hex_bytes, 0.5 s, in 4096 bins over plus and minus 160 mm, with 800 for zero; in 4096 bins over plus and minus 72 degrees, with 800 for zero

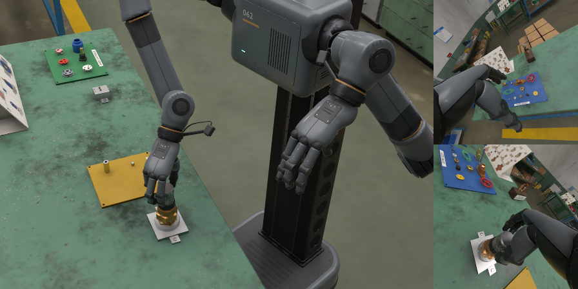R -106 986 1030, 0 100 0, -44 0 -90, 53, tips 16 11 123, 27 81 124, 6 81 124, -13 41 65. L 181 676 788, 0 100 0, 73 0 68, 96, tips 17 13 122, 29 -106 123, 6 -107 125, -18 -107 121. Base. Camera 1106, 1 63 78, 100 -2 0

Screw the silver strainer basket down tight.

8057F180B8067FD1C7711800800800800800800800800800800800800800800800800800800000800800800800800800800800800800800800800800800
